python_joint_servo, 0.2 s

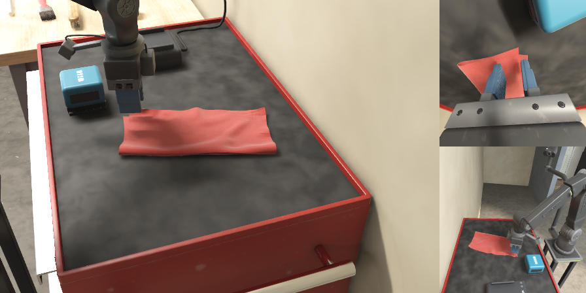R joints -21 9 118 0 52 38, 345 80 1006, 0 0 -100, 29 96 0, 28. Camera 266 -672 1493, 24 74 -63, 95 -31 -1
arm.servo_j([-0.367, 0.162, 2.062, -0.004, 0.916, 0.666])
arm.gripper.move(0.028)

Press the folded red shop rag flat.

arm.servo_j([-0.392, 0.185, 2.058, -0.005, 0.897, 0.690])
arm.gripper.move(0.000)
